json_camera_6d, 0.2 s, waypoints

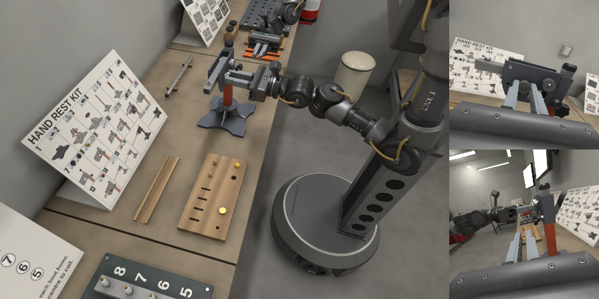R 113 -322 980, -33 72 -61, -94 -27 20, 10. L 17 -218 859, -94 -26 21, 33 -75 58, 22. Base. Camera 771, 1 -64 -77
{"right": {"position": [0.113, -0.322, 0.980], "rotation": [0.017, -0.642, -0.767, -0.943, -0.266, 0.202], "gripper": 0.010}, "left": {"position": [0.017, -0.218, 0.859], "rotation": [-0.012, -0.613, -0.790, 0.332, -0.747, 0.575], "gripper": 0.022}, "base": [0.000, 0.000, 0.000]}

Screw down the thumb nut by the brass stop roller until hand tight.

{"right": {"position": [0.113, -0.321, 0.981], "rotation": [0.010, -0.642, -0.767, -0.940, -0.267, 0.211], "gripper": 0.010}, "left": {"position": [0.017, -0.218, 0.858], "rotation": [0.126, -0.859, -0.496, 0.306, -0.442, 0.843], "gripper": 0.014}, "base": [0.000, 0.000, 0.000]}
